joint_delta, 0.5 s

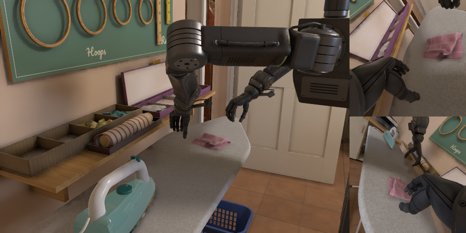R joints 65 74 -102 132 37 -22 29, 371 -150 972, 11 18 -98, 59 78 21, 28, tips 13 19 104, 17 59 105, 3 60 105, -10 61 102, -23 62 92. L joints 97 39 -128 109 52 -26 46, 496 91 971, 2 2 -100, -67 75 1, 60, tips 13 -3 105, 18 -76 106, 3 -76 105, -11 -76 102, -23 -75 92. Torso joints 834. Base. Camera -9 1013 1366, 48 -82 -30, -86 -50 0

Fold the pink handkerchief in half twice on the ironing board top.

R573293485448529364419494t500505500i500496499m500497500r500497500l499496500 L540509456443766579274501t500500500m500500500r500500500l500498499 T498 B500500500
